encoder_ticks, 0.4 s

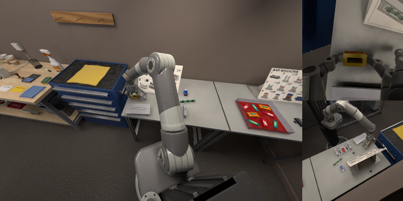R joints 11 49 26 89 -47 50 128, 702 62 29, 13 -5 -99, -34 -94 0, 68, tips 0 -48 176, 30 113 167, 0 44 178, -30 113 167. Torso joints 774. Base. Camera 12 131 788, 59 -21 -78, -34 -94 0
2171,2601,2341,3066,1510,2612,3504,68,0,-48,176,30,113,167,0,44,178,-30,113,167,774,0,0,2048

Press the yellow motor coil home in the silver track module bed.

2230,2533,2356,3146,1532,2593,3462,53,0,-23,171,30,101,174,0,8,168,-30,101,174,774,0,0,2048
